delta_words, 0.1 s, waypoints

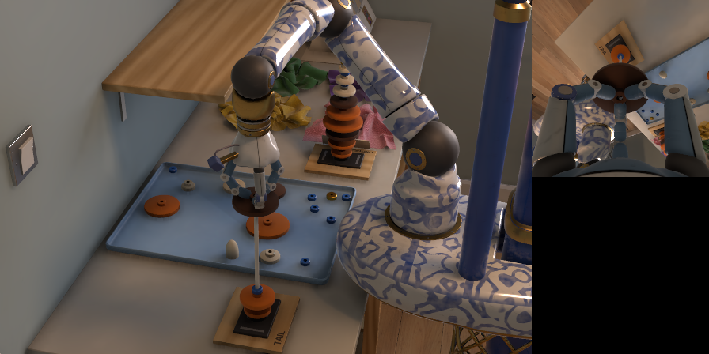R -26 880 1311, 0 100 0, -20 0 98, 16, tips 0 -17 132, 14 8 131, -14 8 132. Base. Camera 1184, 0 54 84, 100 1 0

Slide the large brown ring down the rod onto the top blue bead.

R down 6 tipleft 1 close 14t500507496i491495494m508494494 B500500500
